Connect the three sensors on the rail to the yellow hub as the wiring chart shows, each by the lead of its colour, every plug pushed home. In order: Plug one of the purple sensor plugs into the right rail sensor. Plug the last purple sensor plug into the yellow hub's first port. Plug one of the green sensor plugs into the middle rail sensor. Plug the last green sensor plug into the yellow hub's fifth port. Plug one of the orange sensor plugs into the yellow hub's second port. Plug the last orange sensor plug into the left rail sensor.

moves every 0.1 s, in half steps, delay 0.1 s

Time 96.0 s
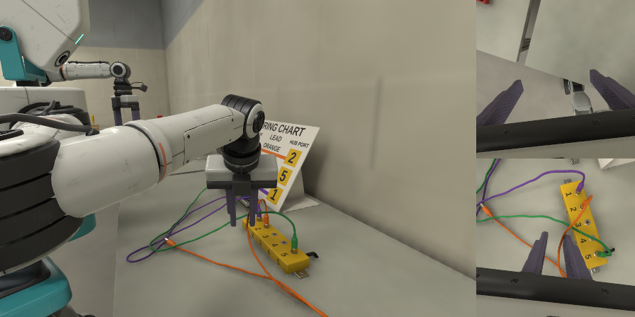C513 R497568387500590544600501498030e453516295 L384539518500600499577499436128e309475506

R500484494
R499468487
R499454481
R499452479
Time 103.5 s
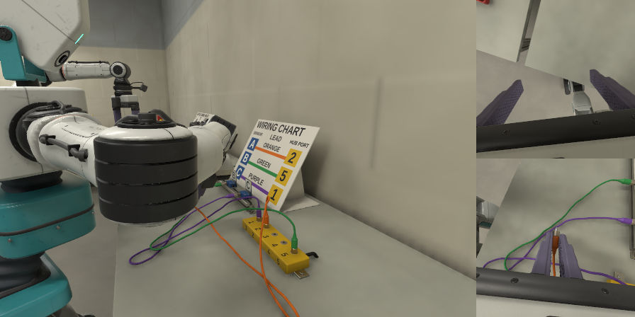C513 R461569423464576554589510545012e474516311 L384539518500600499577499436128e309475506

R518482568499536504500
R517482570499538504500
R517486570499538504500
R517490572501538504500
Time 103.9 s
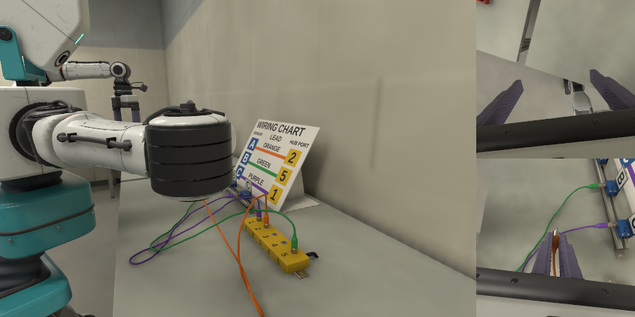C513 R465565438478576561597514519012e482514320 L384539518500600499577499436128e309475506

R517494574501538504500e535484566
R512496575500536506500
R512496577501536504500
R510500577501538504500
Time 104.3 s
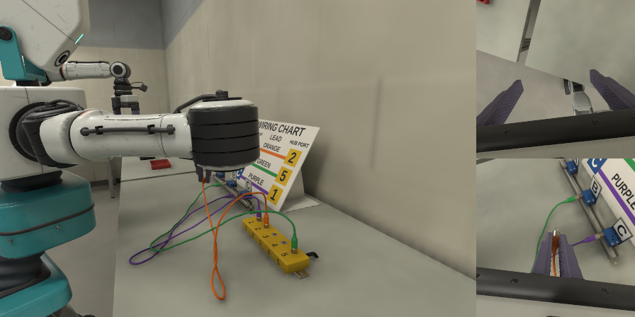C513 R468564455492575565598517492012e491511335 L384539518500600499577499436128e309475506

R508502576501538504500
R505504578501538504500
R501504579503538505500
R495506579503538505500e500490615
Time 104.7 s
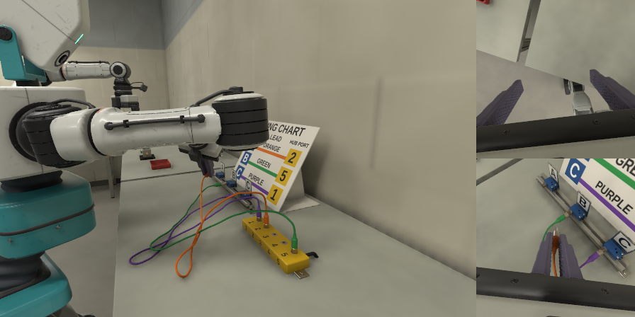C513 R469564472508575566592521465012e496509357 L384539518500600499577499436128e309475506

R491508578503538503500e491494619
R488510580503538503500
R485516579503536503500
R480518580501536502500
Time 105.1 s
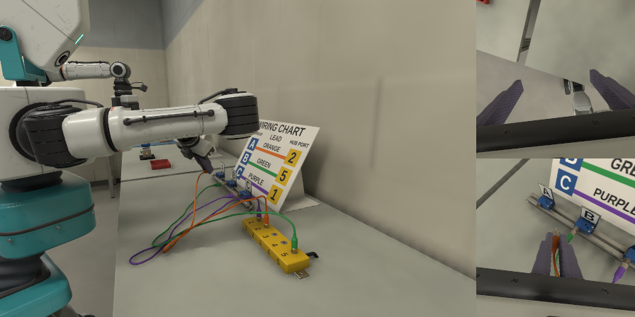C513 R467566489524574563578524442012e494509383 L384539518500600499577499436128e309475506

R479518577501538502500
R478520573503538503500e440508609
R479520567502536500500e434512599
R483520562500536500500e428514589
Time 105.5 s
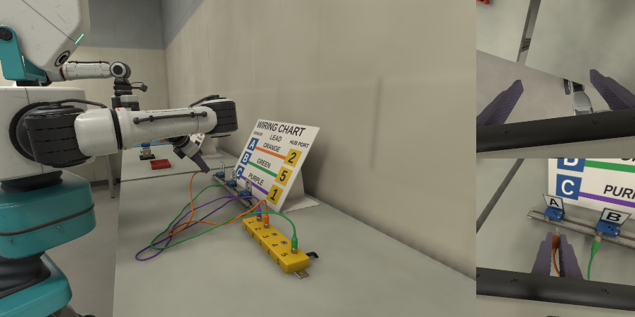C513 R462571506539574555558526423012e484512408 L384539518500600499577499436128e309475506

R486524548500534500500e432516574
R489524534502530499500
R497532522502520500500
R501544513
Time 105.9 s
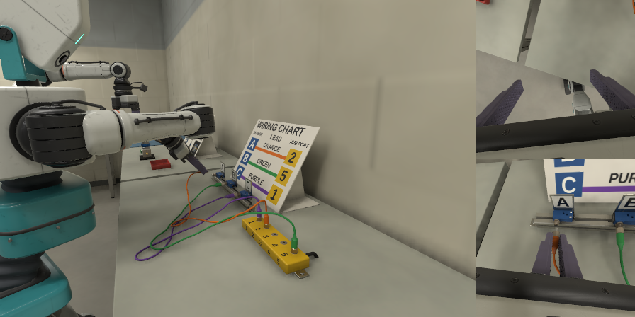C513 R459576515551574544538526411012e469515425 L384539518500600499577499436128e309475506

R502530507500500500500
hold
hold
hold
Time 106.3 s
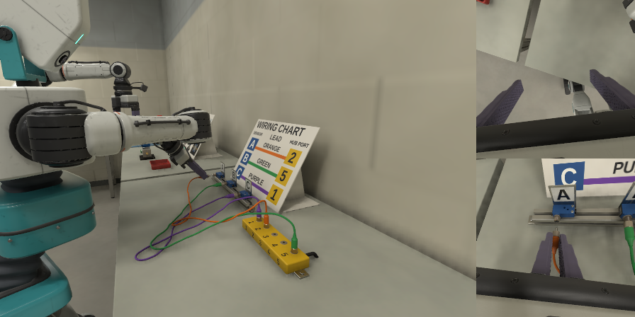C513 R459581517552574543537526411012e466519427 L384539518500600499577499436128e309475506

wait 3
R501500502
R505500505
R509500506
R509500504
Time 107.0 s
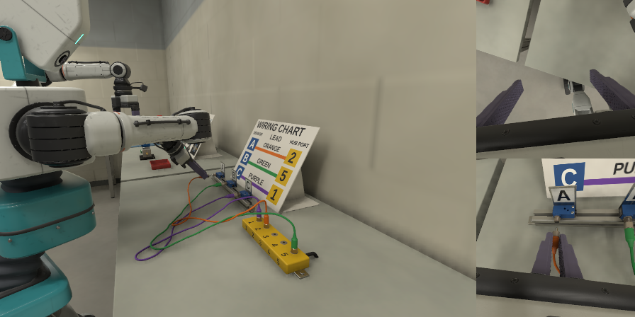C513 R460581517552574543537526411012e466519427 L384539518500600499577499436128e309475506

R509498504
R511498505
R511498505
R512500503
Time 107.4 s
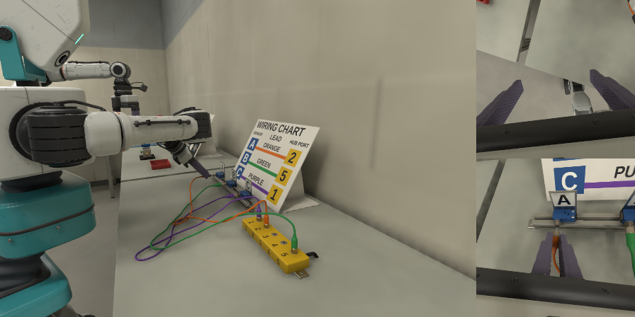C513 R462580518551574543537526411012e466519427 L384539518500600499577499436128e309475506

R511500505500498498500
R515500506
R516500508
R520500509
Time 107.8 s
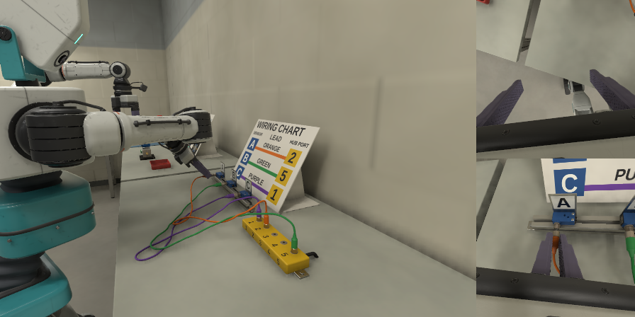C513 R463580519551574543538526411012e467519426 L383539517500600499577499436128e309475506

R522500510
R524500510
R522500510
R523500508
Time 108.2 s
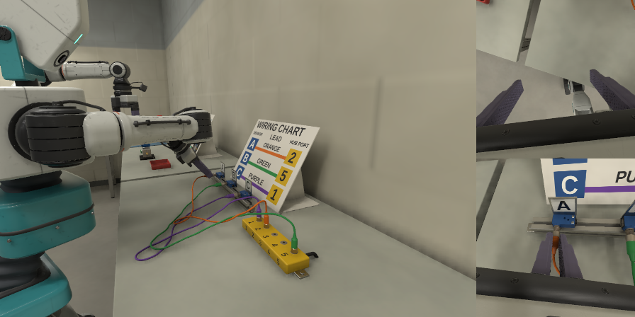C513 R464580519550575543538526411012e467519426 L383539517500600499577499436128e309475506

R502502500500500500500
R502502500500502498500
hold
hold
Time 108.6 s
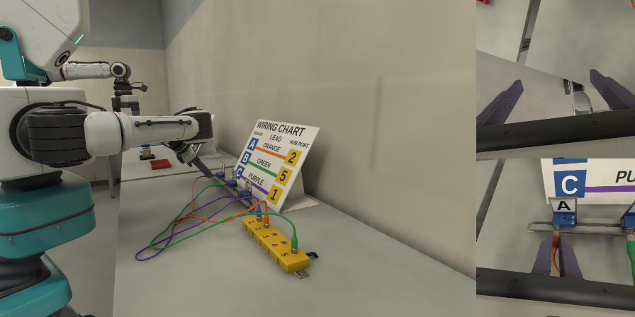C513 R464580519551575543538526411012e467519426 L384539518500600499577499436128e309475506

hold
hold
R500500498502500499500
R499500496
hold
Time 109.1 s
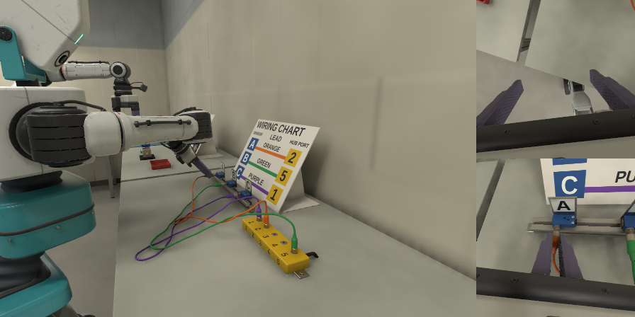C513 R464581519551574543538526411012e467519426 L384539518500600499577499436128e309475506

hold
hold
R500500500500500500500
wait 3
R500500500500500500522
hold
hold
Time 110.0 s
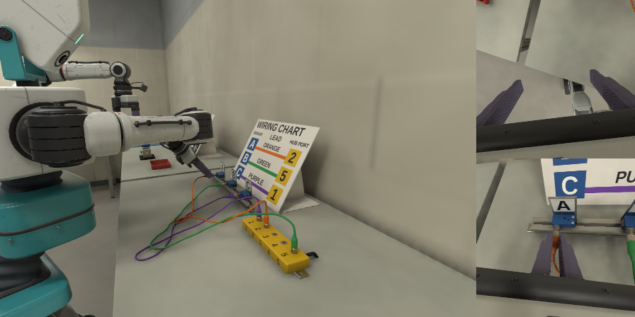C513 R464581519551574544538527412012e467519426 L384539518500600499577499436128e309475506

hold
hold
hold
R495490495
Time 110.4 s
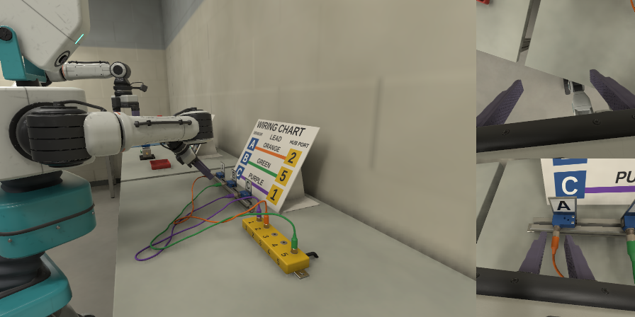C513 R465581519551574544538527412034e467519426 L384539518500600499577499436128e309475506

R483470484498502500500
R473446475
R468424471
R471408474500500500516
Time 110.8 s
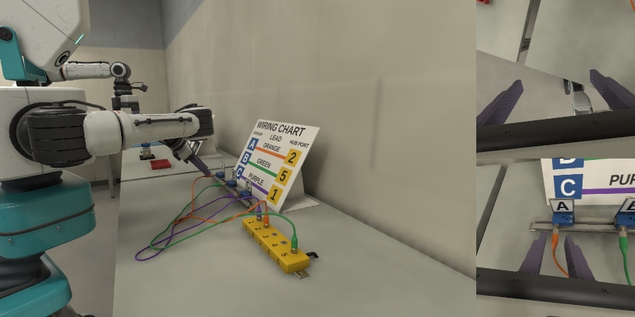C513 R461574516552574543538526411034e468515425 L384539518500600499577499436128e309475506

R478404482
R486412488
R495428495
R500450500
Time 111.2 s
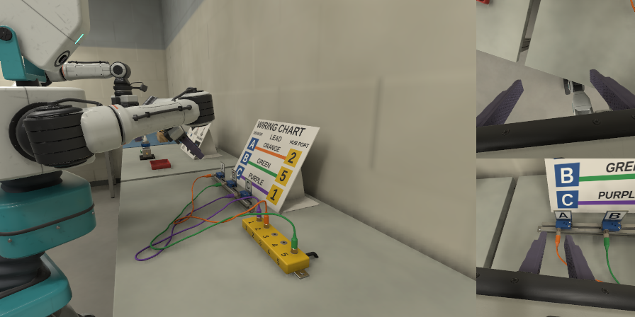C513 R456554512551574544538526411042e468505424 L384539518500600499577499436128e309475506

R502476500
hold
R500500500
hold
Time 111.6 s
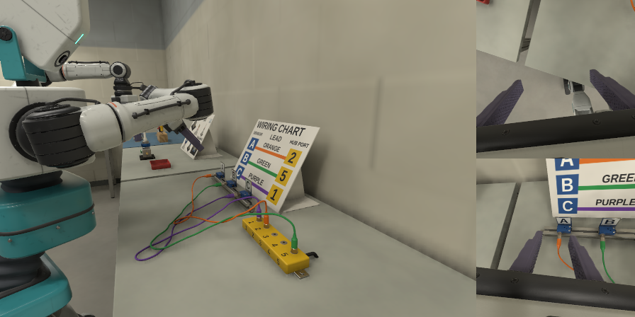C513 R456548512551574543538526411050e468502424 L384539518500600499577499436128e309475506

hold
hold
hold
hold
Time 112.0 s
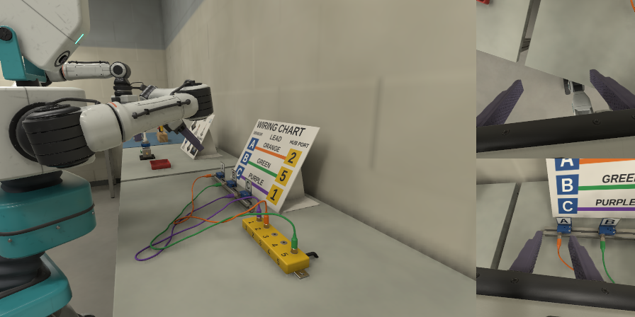C513 R456547512552574543538526411050e468502424 L384539518500600499577499436128e309475506

hold
hold
hold
hold
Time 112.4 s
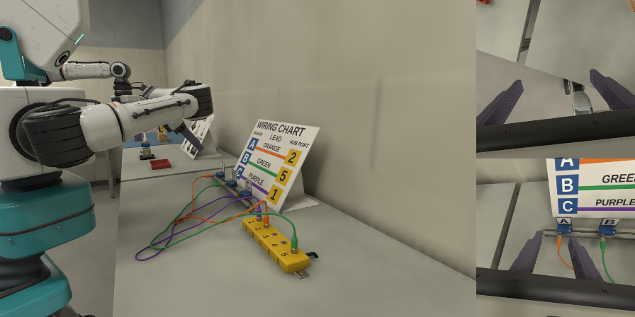C513 R456547512552574543538526411050e468502424 L384539518500600499577499436128e309475506

done
